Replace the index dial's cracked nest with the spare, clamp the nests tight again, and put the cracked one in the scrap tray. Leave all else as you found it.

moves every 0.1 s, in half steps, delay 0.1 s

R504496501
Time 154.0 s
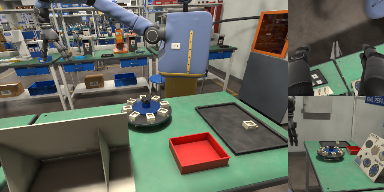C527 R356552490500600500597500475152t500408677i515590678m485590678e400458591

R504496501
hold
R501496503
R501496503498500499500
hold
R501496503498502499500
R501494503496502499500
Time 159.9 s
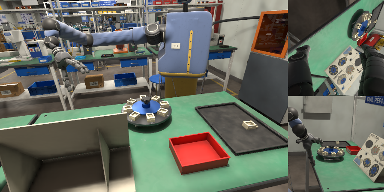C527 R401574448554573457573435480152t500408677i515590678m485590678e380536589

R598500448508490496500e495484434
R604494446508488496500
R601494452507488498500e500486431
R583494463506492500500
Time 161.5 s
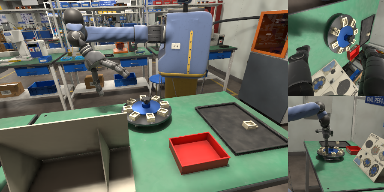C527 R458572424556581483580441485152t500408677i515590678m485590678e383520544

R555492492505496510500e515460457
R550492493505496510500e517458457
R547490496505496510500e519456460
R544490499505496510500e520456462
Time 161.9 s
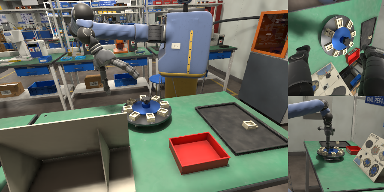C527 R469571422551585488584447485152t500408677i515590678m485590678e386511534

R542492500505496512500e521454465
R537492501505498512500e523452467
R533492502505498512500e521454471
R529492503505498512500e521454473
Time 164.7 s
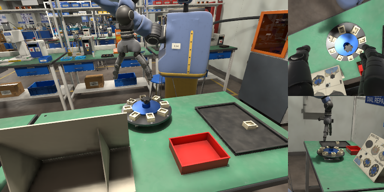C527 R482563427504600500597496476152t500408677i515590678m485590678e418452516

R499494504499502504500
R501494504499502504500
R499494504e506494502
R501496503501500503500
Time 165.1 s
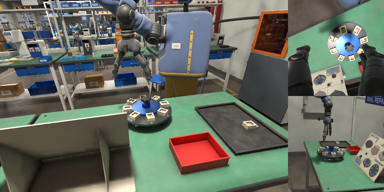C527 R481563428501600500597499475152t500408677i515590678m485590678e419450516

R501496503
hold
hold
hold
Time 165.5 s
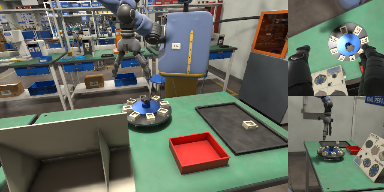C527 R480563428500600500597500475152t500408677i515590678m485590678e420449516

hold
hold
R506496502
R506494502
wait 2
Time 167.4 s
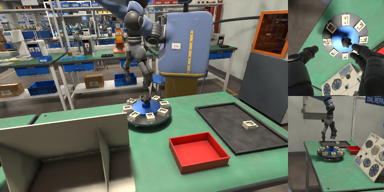C527 R488570422500600500572500431100t500435677i515557678m485557678e424453506

R519514487498536499500t500509500i500496500m500496500e505514478
R518516489500536500500t500503500i500495500m500495500
R520516489500534500500t500499500i500499500m500499500
R521516488500534500500t500502500
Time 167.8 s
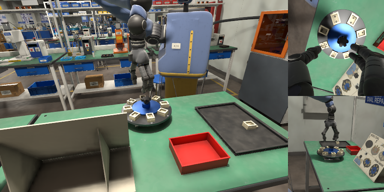C527 R492573419500600500552500414087t500443677i515553678m485553678e425455501

R519514487498534499500t500507500i500495500m500495500
R521514486498534499500t500502500i500501500m500501500
R521514488500534500500t500501500i500501500m500501500e510516476
R516512488500528500500
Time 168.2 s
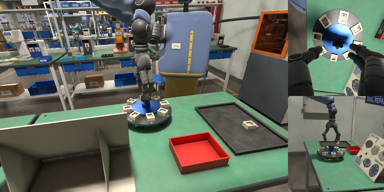C527 R496577416500600500529500404082t500446677i515551678m485551678e426459496

R513508491500520500500
R509504499500512500500
R504500501
hold
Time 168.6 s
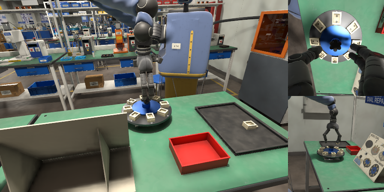C527 R497579414500600501516500401084t500446677i515553678m485553678e428461492

hold
R504504501t500503500i500497500m500497500
R504512501t500505500i500495500m500495500
R503522503i500495500m500495500
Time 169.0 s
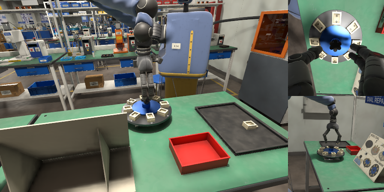C527 R498580414500600500516500401082t500447677i515552678m485552678e428461492

R505528506t500505500i500495500m500495500
R505530506t500505500i500495500m500495500e496516492
R503528505t500503500i500498500m500498500
R503522503t500511498i500491499m500491499
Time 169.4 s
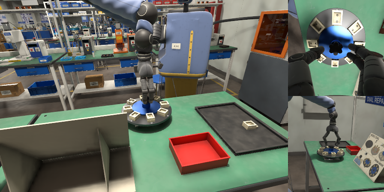C527 R498586415500600500516500401070t500453677i515546678m485546678e428464491

R503516503t500504500i500497500m500497500
R503508503t500510498i500491499m500491499
Rt500496501i500502501m500502501
hold
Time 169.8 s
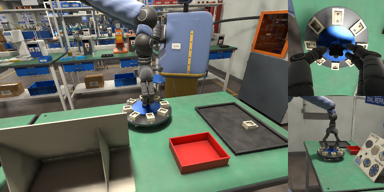C527 R498590415500600500516500401055t500462676i515539677m485539677e427466490

R502496501
Rt500497500i500502500m500502500
hold
hold
hold
R502498501
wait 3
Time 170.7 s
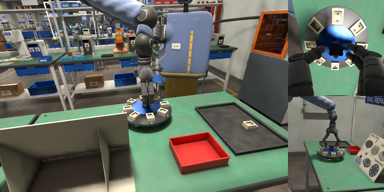C527 R498590415500600500516500401066t500455676i515543678m485543678e427466490

Rt500505500i500495500m500495500
hold
Rt500505500i500495500m500495500
Rt500505500i500495500m500495500
Rt500505500i500494500m500494500
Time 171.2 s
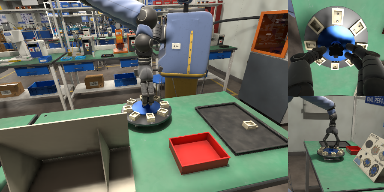C527 R498590415500600500516500401056t500460677i515538678m485538678e427466489

Rt500505500i500494500m500494500
Rt500505500i500494500m500494500
Rt500505500i500494500m500494500
Rt500505500i500494500m500494500
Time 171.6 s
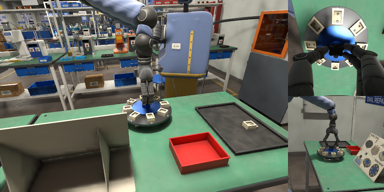C527 R498590415500600500516500401043t500466677i515532678m485532678e427466489

R501496503t500505500i500499500m500500499
Rt500504499i500496499m500495499
Rt500514495i500488496m500487496
Rt500523491i500479493m500479493
Rt500526490i500477492m500477492
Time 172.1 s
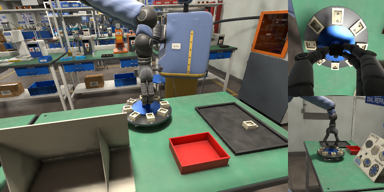C527 R498590415500600500516500401037t500470676i515530678m485530678e427466490

Ri500477493m500477493
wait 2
R502496501500494500500
R502494501500488500500
R501494503500486500500
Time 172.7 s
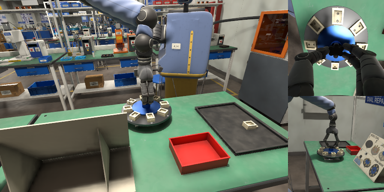C527 R498590415500600500518500402036t500471676i515529678m485529678e427467490

R501496503499488502500
R502496501499492502500
hold
hold
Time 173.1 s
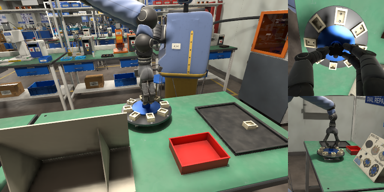C527 R498590415500600500526500403036t500471676i515529678m485529678e427466490

R501494503500496500500
R501494503500474500500
R501494503500448500500
R502494501500434500500
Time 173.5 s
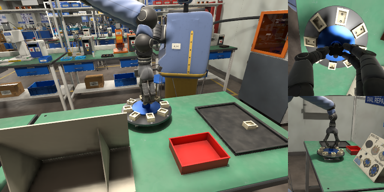C527 R498590415500600500533500406036t500471676i515529678m485529678e427466490

R502492501500432500500
R502492501500432500500
R501492503500432500500
R501492503500432500500
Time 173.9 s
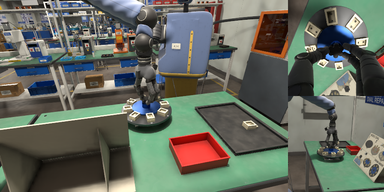C527 R498590415501600500573500432036t500471676i515529678m485529678e428465490

R502492501500434500500
R502492501499434502500
R502492501499434502500
R502494501500434500500
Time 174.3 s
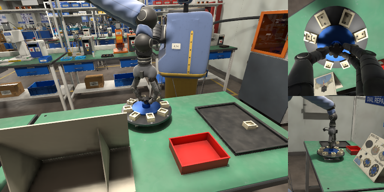C527 R498590415500600500597500474036t500471676i515529678m485529678e429463490

R501492503500432500500
R501492503500432500500
R502494501500432500500
R502492501500434500500
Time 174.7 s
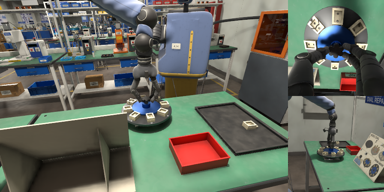C527 R498590415501600500597499523036t500471676i515529678m485529678e430461491

R501492503499434502500
R501494503499434502500
R502494501500434500500
R502494501500432500500
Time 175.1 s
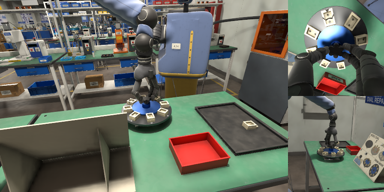C527 R498590415500600501575500566036t500471676i515529678m485529678e432459491

R501492503498432499500
R501492503498434499500
R501492503500434500500
R502492501499434502500
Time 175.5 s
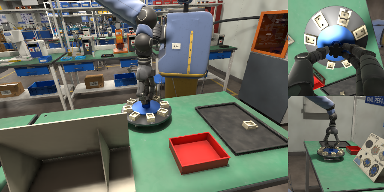C527 R498589415500600500535500594036t500471676i515529678m485529678e432457491

R502494501499432502500
R501494503500442500500
R501494503500466500500
hold
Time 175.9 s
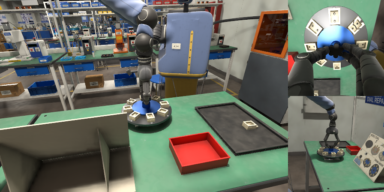C527 R498589415500600500489500599036t500471676i515529678m485529678e434455491

hold
R501494503500500500500
R501492503500480500500
R502492501500454500500
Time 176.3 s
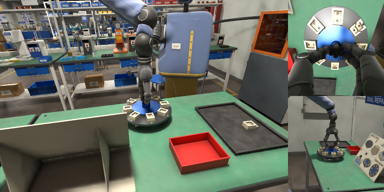C527 R498589415500600500483500599036t500471676i515529678m485529678e434455491

R502492501500438500500
R501492503500432500500
R501494503498432499500
R501494503498432499500
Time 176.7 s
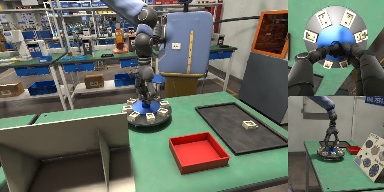C527 R498589415500600501446500584036t500471676i515529678m485529678e436453492

R501492503500432500500
R502492501499432502500
R502494501500432500500
R501494503500432500500
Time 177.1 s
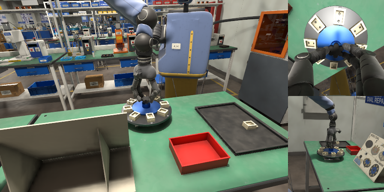C527 R498589415500600500412500548036t500470676i515528678m485528678e438450492

R501492503500432500500
R502494501500432500500
R501494503500432500500
R501492503500432500500
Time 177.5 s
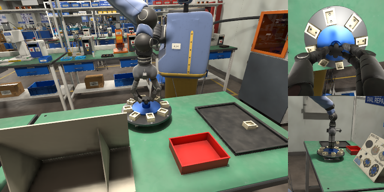C527 R498589415500600500400500500036t500470676i515528678m485528678e440448492

R501492503500432500500
R501494503500432500500
R503494503500436500500
R503494503500458500500
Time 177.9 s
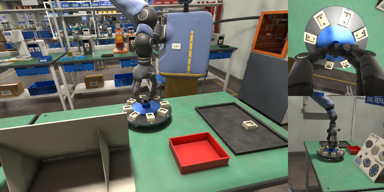C527 R498589415500600500412500452036t500470676i515528678m485528678e443445493

R501494503500482500500
hold
hold
Rt500521493i500482494m500483495
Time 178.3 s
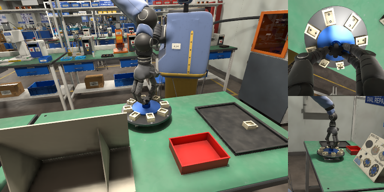C527 R498589415500600500423500436037t500469676i515529678m485529678e444444493

Rt500508498i500493498m500493498
Rt500499500i500501500m500501500
Rt500498500i500502500m500502500
Rt500497500i500503500m500503500
Rt500497500i500504500m500504500
Rt500489500i500511500m500511500
Ri500511500m500511500
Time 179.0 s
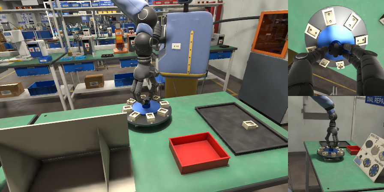C527 R498589415500600500423500436045t500466677i515533679m485533678e444444493

hold
hold
R504496501
hold
R502496501500506500500
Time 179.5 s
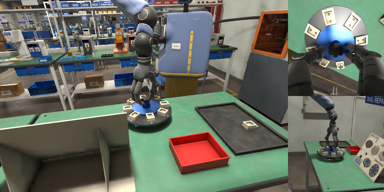C527 R498589415500600500423500436064t500457677i515543678m485543678e444444493

R502498501500538500500e478522495
R501498503500574500500
R501498503499594502500
R502498501499600502500
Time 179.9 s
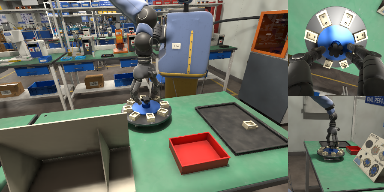C527 R498589415500600500409500459064t500456677i515543678m485543678e440447493

R504498501500600500500e479530494
R504498501500600500500
R501496503500600500500
R501496503500600500500e481528494
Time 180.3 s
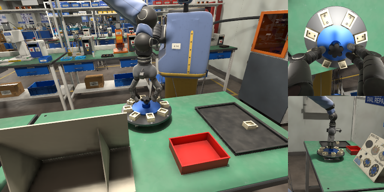C527 R498589415500600500405500531064t500456677i515543678m485543678e436452492

R502498501500600500500
R504498501500600500500
R504500501500600500500e485526493
R502498501499600502500
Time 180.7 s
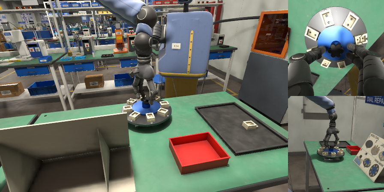C527 R498589415500600500450500586064t500456677i515543678m485543678e431458491

R504496501499600502500
R503498503500600500500e485528493
R502498501500600500500
R502498501500598500500e489524495
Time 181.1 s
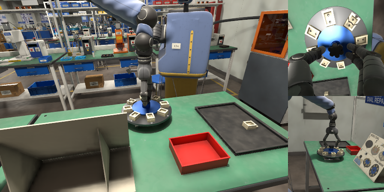C527 R498589415500600500521500598064t500456677i515543678m485543678e429463490

R504498501500600500500
R504496501500600500500e489524496
R502496501500600500500
R501498503500600500500e489522495
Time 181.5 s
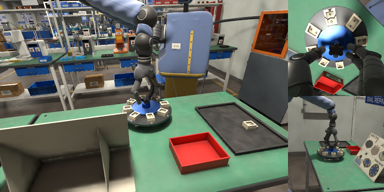C527 R498589415500600500581500559064t500456677i515543678m485543678e426467490

R501498503500600500500
R504496501500600500500e491522495
R504498501500600500500
R501498503500600500500e490522497
